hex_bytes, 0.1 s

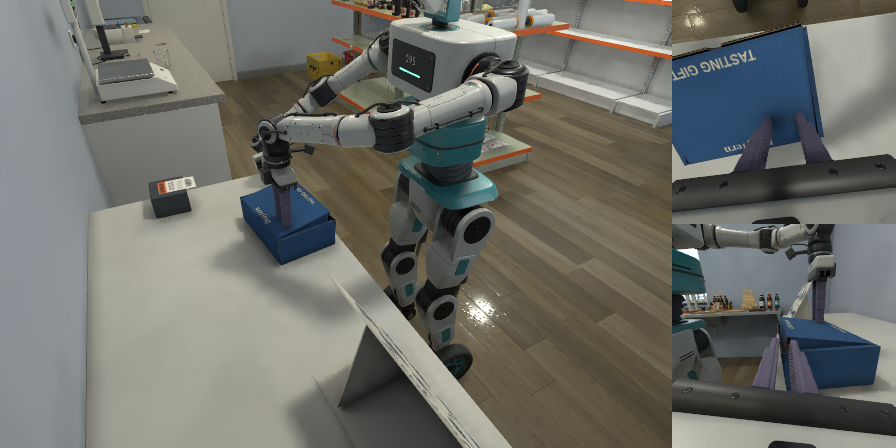R -167 640 1189, 47 -1 -88, -87 19 -46, 16. L -153 636 925, 0 100 0, 46 0 -89, 40. Base. Camera 1522, -1 58 81, 100 1 0

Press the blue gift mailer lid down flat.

800800800800800800DF4804800813800800800AF5800800800
